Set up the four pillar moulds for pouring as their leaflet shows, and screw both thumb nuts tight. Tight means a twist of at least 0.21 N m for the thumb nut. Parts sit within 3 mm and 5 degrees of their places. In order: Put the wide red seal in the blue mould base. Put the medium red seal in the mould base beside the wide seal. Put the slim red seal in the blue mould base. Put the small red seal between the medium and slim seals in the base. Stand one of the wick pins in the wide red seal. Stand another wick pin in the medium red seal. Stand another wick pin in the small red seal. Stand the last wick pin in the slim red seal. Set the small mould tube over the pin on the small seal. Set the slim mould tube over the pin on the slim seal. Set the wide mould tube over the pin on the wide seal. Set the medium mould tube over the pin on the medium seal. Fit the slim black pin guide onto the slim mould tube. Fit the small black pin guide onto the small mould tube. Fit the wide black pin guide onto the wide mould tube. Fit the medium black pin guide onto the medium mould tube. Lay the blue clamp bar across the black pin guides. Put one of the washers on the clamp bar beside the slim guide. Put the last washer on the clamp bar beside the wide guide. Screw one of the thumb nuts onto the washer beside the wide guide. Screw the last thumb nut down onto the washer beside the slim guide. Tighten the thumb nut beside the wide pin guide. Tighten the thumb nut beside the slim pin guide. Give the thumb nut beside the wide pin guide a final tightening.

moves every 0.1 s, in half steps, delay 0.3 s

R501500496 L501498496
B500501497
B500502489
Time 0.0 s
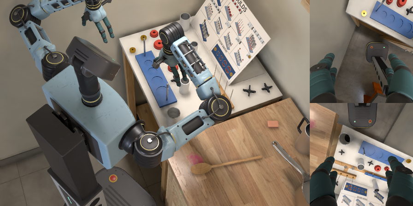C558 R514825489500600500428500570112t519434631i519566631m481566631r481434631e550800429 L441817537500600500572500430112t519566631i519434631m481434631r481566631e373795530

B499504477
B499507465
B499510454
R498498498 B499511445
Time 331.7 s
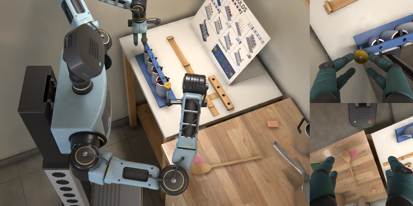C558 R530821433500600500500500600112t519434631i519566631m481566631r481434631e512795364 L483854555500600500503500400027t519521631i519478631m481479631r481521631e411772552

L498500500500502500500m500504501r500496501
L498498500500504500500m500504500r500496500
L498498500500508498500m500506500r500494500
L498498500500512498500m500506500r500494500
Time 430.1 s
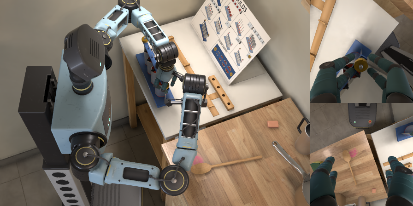C558 R530821433500600500500500600112t519434631i519566631m481566631r481434631e512795364 L511854492500600500442500419028t518522631i519478631m481477631r481522631e472807557

L498434500
L502422502
L514418513
L529420527
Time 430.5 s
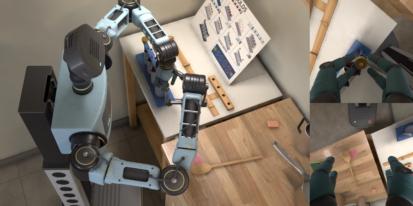C558 R530821433500600500500500600112t519434631i519566631m481566631r481434631e512795364 L511851492500600500442500419027t518522631i519478631m481478631r481522631e472807557

L548436543
L564454556
L574472567
L577482571
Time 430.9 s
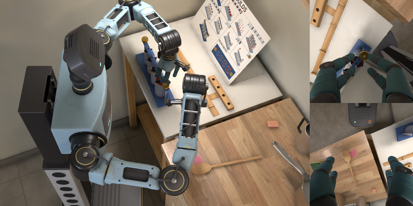C558 R530821433500600500500500600112t519434631i519566631m481566631r481434631e512795364 L514838495500600500442500419027t518522631i519478631m481478631r481522631e474804557

L568488563
L555492550
L535494530
hold
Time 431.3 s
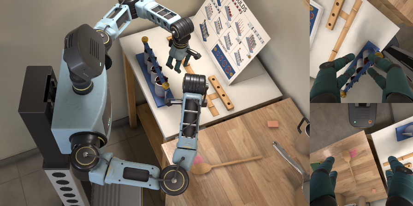C558 R530821433500600500500500600112t519434631i519566631m481566631r481434631e512795364 L525834505499600499442499419027t518522631i519478631m481478631r481522631e474802557

hold
L500498500
hold
hold
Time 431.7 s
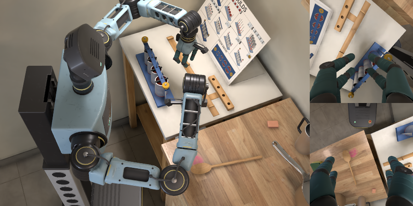C558 R530821433500600500500500600112t519434631i519566631m481566631r481434631e512795364 L531833510499600500442499419027t518522631i519478631m481478631r481522631e475802556

hold
hold
hold
hold
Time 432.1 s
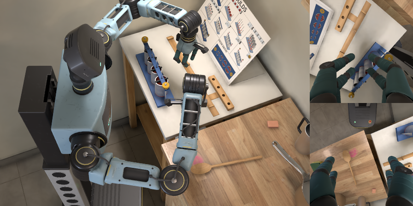C558 R530821433500600500500500600112t519434631i519566631m481566631r481434631e512795364 L531833510500600500442500419027t518522631i519478631m481478631r481522631e475802556

hold
hold
hold
hold
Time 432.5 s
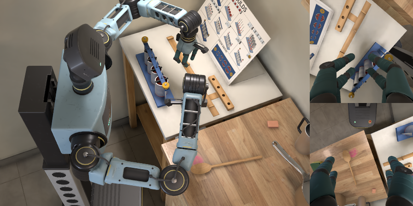C558 R530821433500600500500500600112t519434631i519566631m481566631r481434631e512795364 L531833510500600500442500419027t518522631i519478631m481478631r481522631e475802556

done
